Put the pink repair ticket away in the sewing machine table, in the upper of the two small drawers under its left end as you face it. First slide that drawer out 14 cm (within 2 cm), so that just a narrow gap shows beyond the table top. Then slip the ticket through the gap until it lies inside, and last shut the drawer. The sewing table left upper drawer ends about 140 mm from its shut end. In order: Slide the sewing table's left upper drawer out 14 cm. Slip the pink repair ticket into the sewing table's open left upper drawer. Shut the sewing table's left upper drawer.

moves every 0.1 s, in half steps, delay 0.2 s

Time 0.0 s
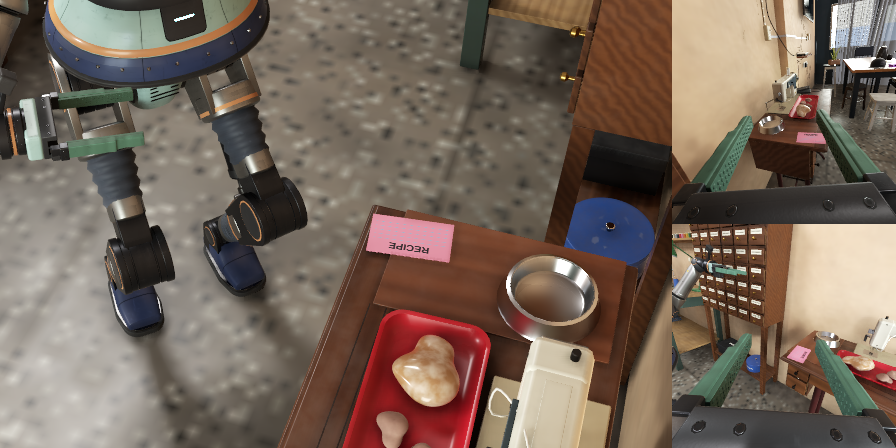C549 R439758519596508528528500404080e358800551 L557744610503507400400501497080e523797700

hold
Re482490500
Re456474501
Re444464501
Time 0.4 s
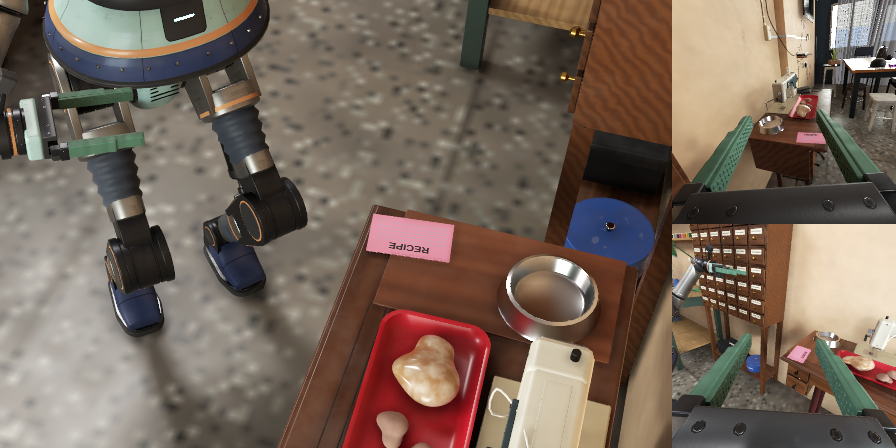C549 R439758520596507528528500404080e358800551 L557744610503507400400501497080e523797700

Re442458501
Re446454501
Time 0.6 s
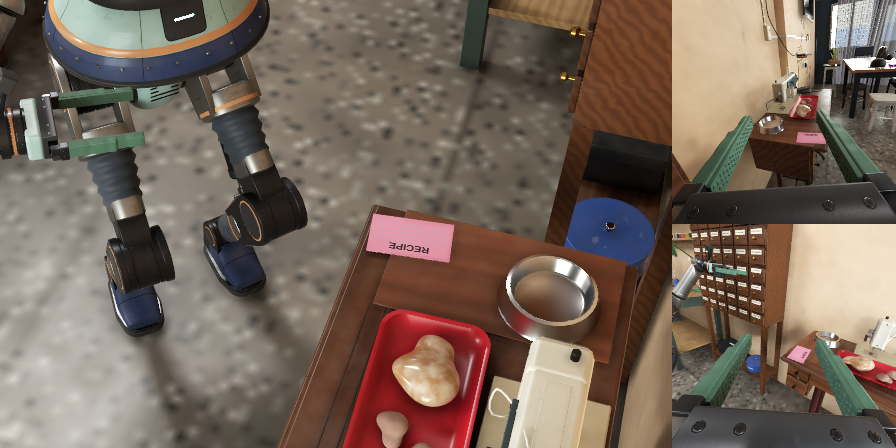C549 R439758520596508528528500404080e354797551 L557744610503506400400501497080e523797700

Re452452501
Re456450501
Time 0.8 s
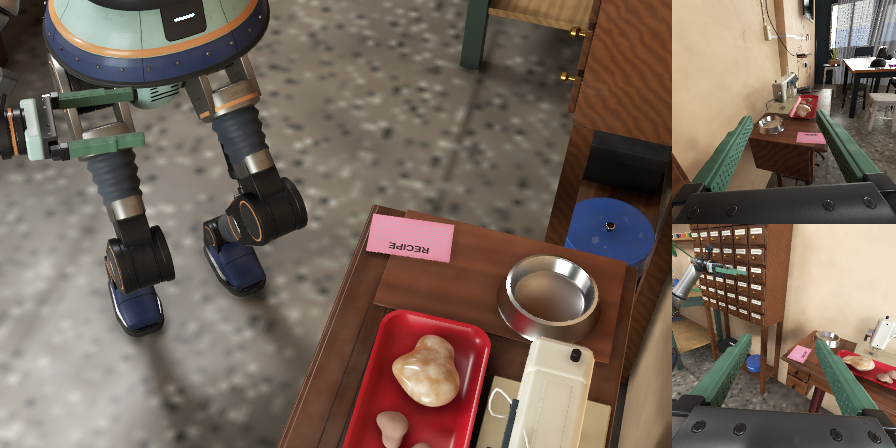C549 R439758519596508528528500404080e348793551 L557744610503507400400501497080e523797700

Re466456501
hold
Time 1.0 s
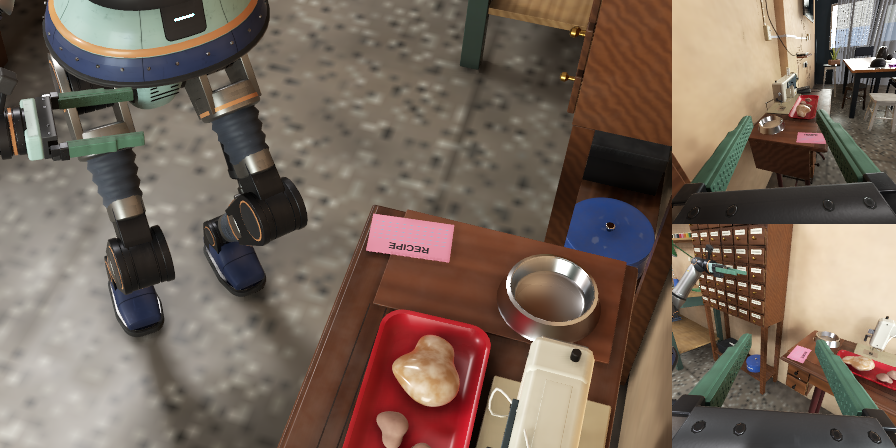C549 R439758520596508528528500404080e342787551 L557744610503506400400501497080e523797700

hold
hold
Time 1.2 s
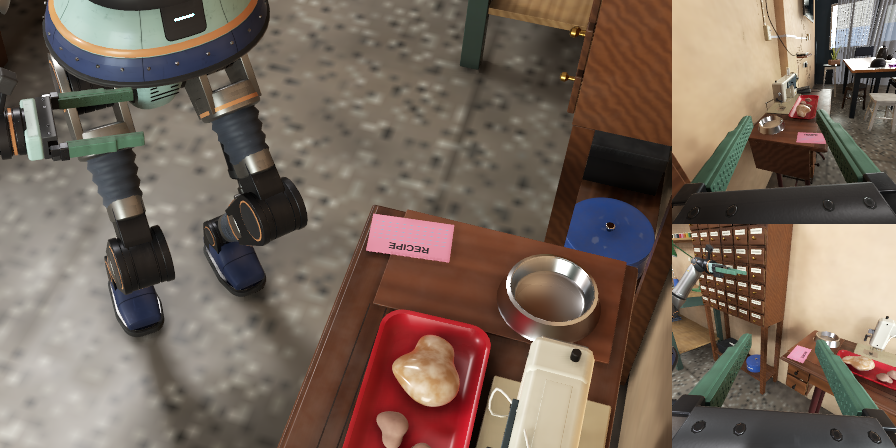C549 R439758519596508528528500404080e338782551 L557744610503506400400501497080e523797700

R506528500502508502500
R514558500502518504500
